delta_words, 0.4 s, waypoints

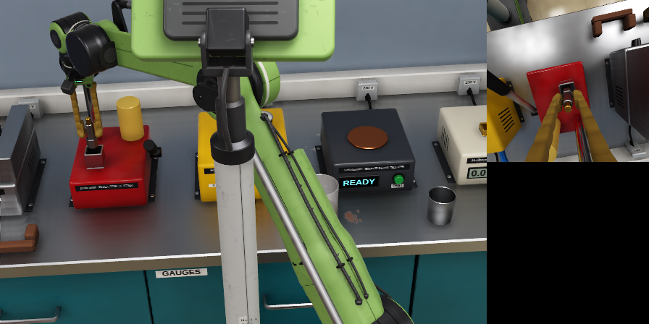R -406 1021 1553, -1 100 0, -100 -1 -4, 22. Camera 1211, -2 59 81, 100 4 0

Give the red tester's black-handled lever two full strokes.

R up 1 tipaway 0 open 20
